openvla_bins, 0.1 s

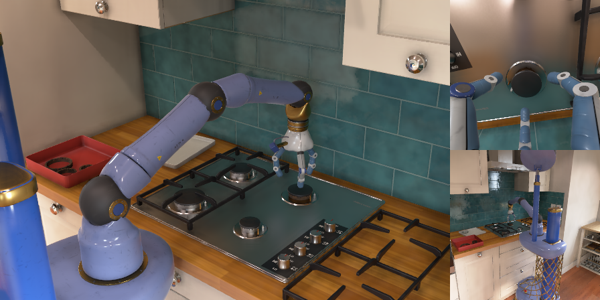R 210 74 1732, 2 91 41, -12 -41 91, 84, tips 0 -50 146, 43 25 146, -43 25 146. Base. Camera 882, -3 -91 -42

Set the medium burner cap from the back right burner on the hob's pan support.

130 127 130 128 126 127 152 128 128 128 128 128 128 128 128 128 128 128 128
